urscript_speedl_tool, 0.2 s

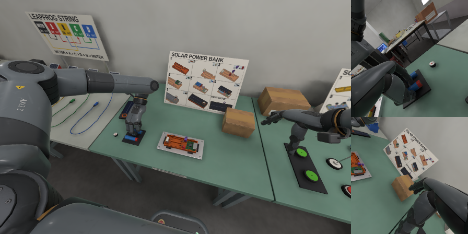R 346 353 241, 0 100 0, -13 0 99, 96, tips 17 -13 122, 29 106 123, 6 107 125, -18 107 121. L -203 510 379, -4 99 -15, 25 16 95, 12, tips 17 -32 123, 25 -61 124, 6 -60 124, -13 -40 63. Base. Camera 536, 0 74 68, 100 0 0

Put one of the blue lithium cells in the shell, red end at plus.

speedl(in_tool([0.000, 0.000, 0.000, 0.00, 0.00, 0.00]), a=5) # right
rq_move(0) # right
set_thumb([0.000, 0.000, 0.000]) # right
set_index([0.000, 0.000, 0.000]) # right
set_middle([0.000, 0.000, 0.000]) # right
set_ring([0.000, 0.000, 0.000]) # right
speedl(in_tool([0.000, 0.000, -0.007, 0.00, 0.00, 0.00]), a=5) # left
rq_move(255) # left
set_thumb([0.000, 0.000, 0.000]) # left
set_index([0.000, 0.000, 0.000]) # left
set_middle([0.000, 0.000, 0.000]) # left
set_ring([0.000, 0.000, -0.008]) # left
set_base([0.000, 0.000, 0.00])
